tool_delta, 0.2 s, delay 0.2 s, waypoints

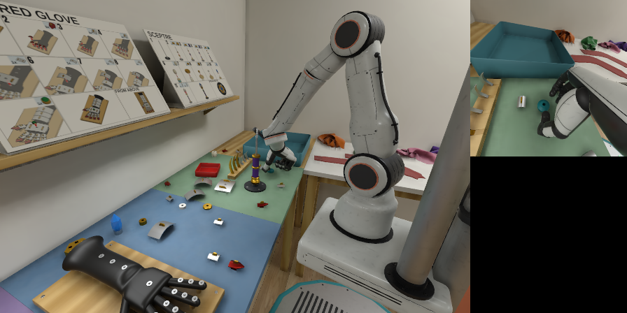R 188 480 1019, -23 93 29, 78 0 63, 28, tips 24 32 155, 24 100 156, 9 62 105, -14 57 94, -30 55 85. Base. Camera 1281, 0 37 93, 100 0 0

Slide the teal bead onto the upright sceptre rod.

R502500505500500500499t500500500m500500500r500500499l500500500
